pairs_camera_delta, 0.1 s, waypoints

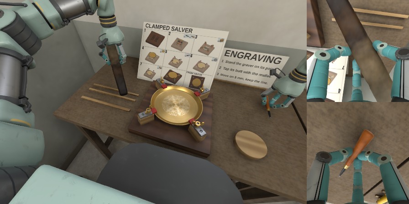R 547 8 590, 0 65 76, 93 27 -23, 8, tips 0 -20 147, 5 5 143, -8 4 143. L -165 -194 587, 1 66 75, -95 23 -19, 39, tips 0 41 147, 16 -13 144, -16 -13 144. Base. Head 16 49. Camera 1288, 0 -66 -76

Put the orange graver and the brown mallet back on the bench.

R: position x=+0 y=+0 z=+0 grip=-8 thumb thumb_x=+0 thumb_y=+27 thumb_z=-15 index index_x=-4 index_y=-18 index_z=-8 middle middle_x=+3 middle_y=-14 middle_z=-5 | L: position x=-7 y=-12 z=+38 rotation rx=-0.2 ry=-24.6 rz=-28.0 grip=-15 thumb thumb_x=+0 thumb_y=-36 thumb_z=-14 index index_x=-1 index_y=+23 index_z=-7 middle middle_x=+1 middle_y=+23 middle_z=-6 | base forward=+0 left=+0 turn_left=+0.0 | head pan=-0.7 tilt=+0.0
